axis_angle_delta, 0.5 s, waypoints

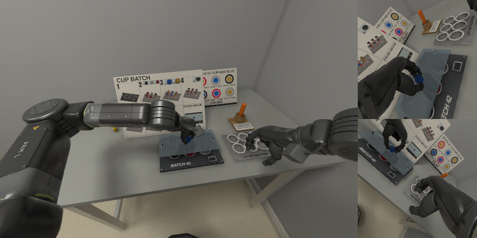R 440 -142 110, 0 0 -100, 82 57 0, 47, tips 15 16 125, 24 77 126, 7 77 126, -10 40 66, -22 39 60. L 481 103 66, 1 -3 -100, -96 28 -2, 20, tips 15 -27 124, 24 -63 126, 6 -62 125, -10 -43 56, -22 -42 51. Base. Camera 156 26 462, 72 25 -65, 29 -96 -5

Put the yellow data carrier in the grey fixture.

right position: 0.0 0.0 0.0; rotation: -0.65 -0.76 -0.01 0.1; gripper: 4.6; thumb: 0.0 0.0 0.0; ring: 0.0 0.0 0.0; little: 0.0 0.0 0.0
left position: 0.0 0.0 1.4; gripper: 4.2; thumb: 0.0 0.9 0.0; index: 0.0 -1.2 0.0; middle: 0.0 -1.2 0.0; ring: 0.0 0.2 0.6; little: 0.0 0.2 0.5
base: 0.0 0.0 0.0
